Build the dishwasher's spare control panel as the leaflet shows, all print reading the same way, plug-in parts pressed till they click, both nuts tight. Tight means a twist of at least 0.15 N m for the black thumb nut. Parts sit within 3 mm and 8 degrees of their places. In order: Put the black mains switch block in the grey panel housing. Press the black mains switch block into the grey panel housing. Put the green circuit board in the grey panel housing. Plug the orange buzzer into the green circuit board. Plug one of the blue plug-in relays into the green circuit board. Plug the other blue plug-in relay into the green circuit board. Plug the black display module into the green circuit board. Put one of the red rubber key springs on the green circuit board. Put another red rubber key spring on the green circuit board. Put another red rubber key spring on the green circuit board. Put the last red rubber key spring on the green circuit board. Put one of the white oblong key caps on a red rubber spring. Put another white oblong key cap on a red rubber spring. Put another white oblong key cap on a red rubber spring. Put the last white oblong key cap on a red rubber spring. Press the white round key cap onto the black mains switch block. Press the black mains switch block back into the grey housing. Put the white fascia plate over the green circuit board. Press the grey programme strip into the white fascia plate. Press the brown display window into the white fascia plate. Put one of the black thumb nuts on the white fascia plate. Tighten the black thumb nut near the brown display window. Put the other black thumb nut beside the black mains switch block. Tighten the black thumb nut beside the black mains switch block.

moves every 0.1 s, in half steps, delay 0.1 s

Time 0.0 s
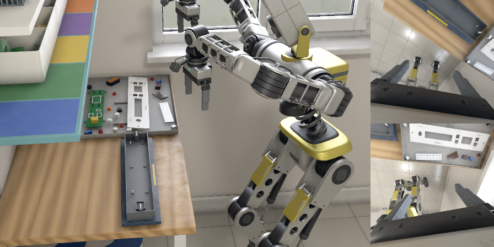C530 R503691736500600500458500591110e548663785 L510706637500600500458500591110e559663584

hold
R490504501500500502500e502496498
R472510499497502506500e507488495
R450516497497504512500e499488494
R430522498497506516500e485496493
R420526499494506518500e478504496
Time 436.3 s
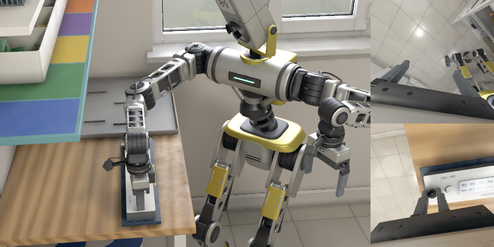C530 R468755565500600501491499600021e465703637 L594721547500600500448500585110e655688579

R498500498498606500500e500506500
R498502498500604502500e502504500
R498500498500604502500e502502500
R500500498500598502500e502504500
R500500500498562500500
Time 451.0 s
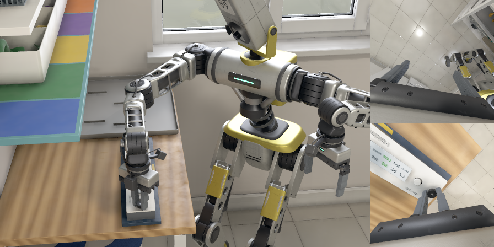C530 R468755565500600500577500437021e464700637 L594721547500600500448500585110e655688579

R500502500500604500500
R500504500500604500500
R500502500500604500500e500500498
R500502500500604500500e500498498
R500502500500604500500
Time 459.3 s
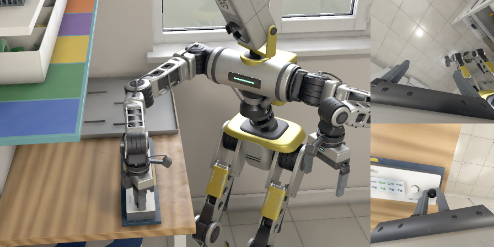C530 R468755565500600500538500407020e464700637 L594721547500600500448500585110e655688579

R500500498500604500500
R500500498500604500500
R500498496500606500500e502498498
R500498496500606500500e502494498
R500498496500606502500
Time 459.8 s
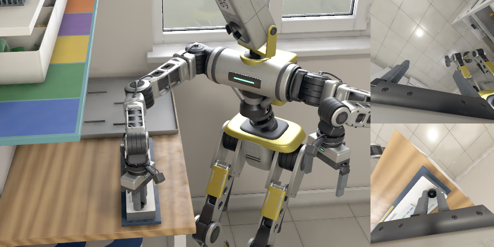C530 R468755565500600501444501417020e465701637 L594721547500600500448500585110e655688579

R498498496500606502500
R498498498498606502500
R498500498498606502500
R498500498498608500500e498500500
R498500500500608500500e500498500
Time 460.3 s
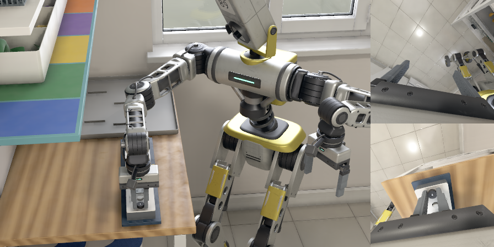C530 R468755565500600501401500511021e465702637 L594721547500600500448500585110e655688579

R498500500500606500500
R500500500500606502500
R500500500500608502500
R502500500500608500500e500500502
R502500500500608500500e500498500
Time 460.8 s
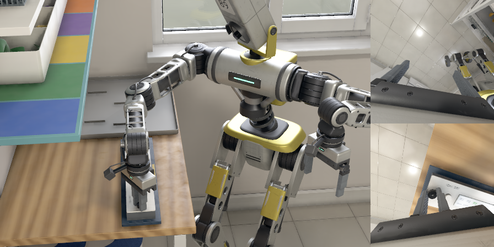C530 R468755565500600501446499584022e465703637 L594721547500600500448500585110e655688579

R500500500500606500500
R500500498500606500500
R500500498498600502500
R502500498498562502500
R500500498500524500500
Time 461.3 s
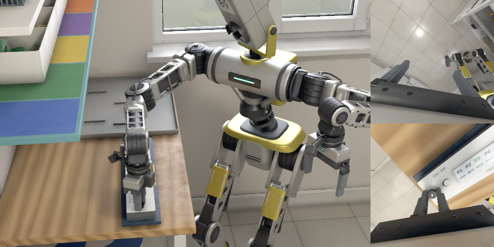C530 R468755565500600500534500594021e465704637 L594721547500600500448500585110e655688579

hold
hold
R500500498498510500500
R500500498498518500500
R500500498500514500500
